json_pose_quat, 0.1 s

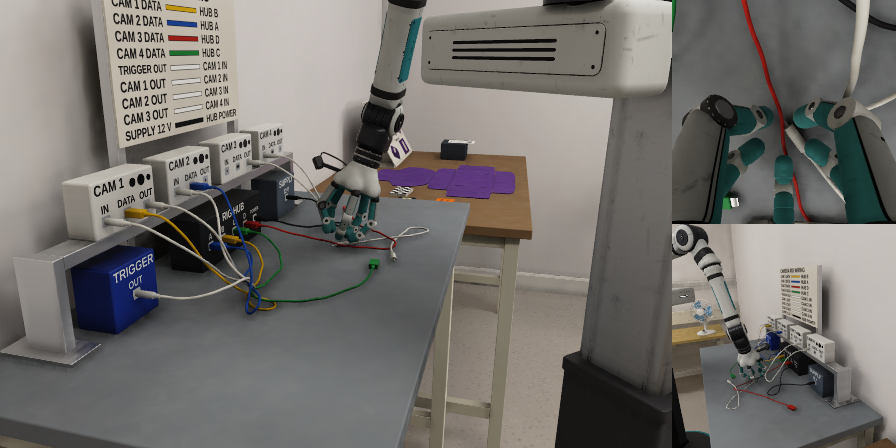R 588 95 37, 6 36 -93, -19 -91 -36, 40, tips 0 -28 146, 26 -9 146, 16 23 146, -17 22 146, -25 -8 146. Base. Camera -434 651 401, 84 -45 -29, -47 -88 0
{"arm": {"position": [0.588, 0.095, 0.037], "rotation": [0.184, -0.978, 0.101, -0.014], "gripper": 0.040, "thumb": [0.000, -0.028, 0.146], "index": [0.026, -0.009, 0.146], "middle": [0.016, 0.023, 0.146], "ring": [-0.017, 0.022, 0.146], "little": [-0.025, -0.008, 0.146]}, "base": [0.000, 0.000, 0.000]}

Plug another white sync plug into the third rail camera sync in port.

{"arm": {"position": [0.588, 0.093, 0.031], "rotation": [0.253, -0.964, 0.081, -0.020], "gripper": 0.038, "thumb": [0.000, -0.029, 0.146], "index": [0.027, -0.009, 0.146], "middle": [0.017, 0.024, 0.146], "ring": [-0.018, 0.023, 0.146], "little": [-0.026, -0.008, 0.146]}}
